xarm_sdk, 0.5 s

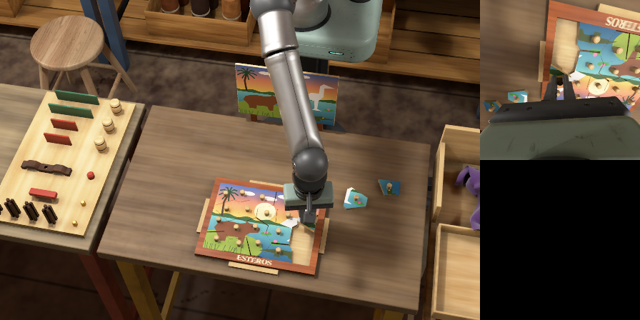R 669 124 59, 0 0 -100, 27 -96 0, 11. Base. Camera 1502 222 1480, -55 -17 -81, -22 97 -5
arm.set_servo_cartesian([668.8, 123.5, 59.2, 179.9, -0.2, 15.4])
arm.set_gripper_position(85)
base.move(0.0, 0.0, 0.0)

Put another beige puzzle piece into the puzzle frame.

arm.set_servo_cartesian([671.0, 123.4, 39.4, 179.9, -0.2, 14.2])
arm.set_gripper_position(68)
base.move(0.0, 0.2, 0.0)
